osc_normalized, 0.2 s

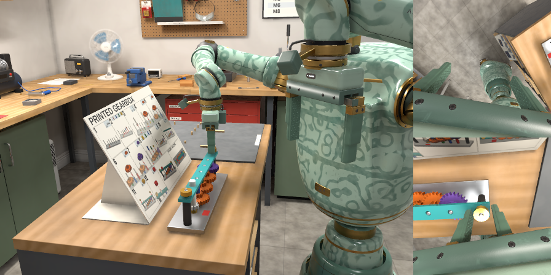R 391 -230 107, 0 1 -100, -51 -86 -1, 35. L 486 305 295, 0 0 -100, 0 -100 0, 110. Base. Camera 894 716 490, -43 -84 -31, -89 46 -3

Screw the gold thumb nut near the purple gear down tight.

[-0.004, 0.000, 0.000, 0.002, 0.000, 0.664, 0.24, 0.000, 0.000, 0.000, 0.000, 0.000, 0.000, -1.00, 0.000, 0.000, 0.000]
